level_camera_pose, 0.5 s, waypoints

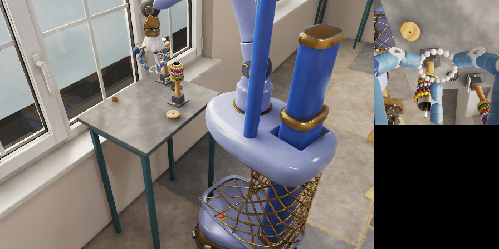R -143 603 1190, 0 100 0, -33 0 94, 48, tips 0 -32 134, 28 16 135, -28 16 135. Base. Camera 1609, -1 60 80, 100 2 0
R464651547500600500467500594048t500500500i500500500m500500500 B500500500

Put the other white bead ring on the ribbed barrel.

R472643554500600500467500594033t500518490i474488484m522484485
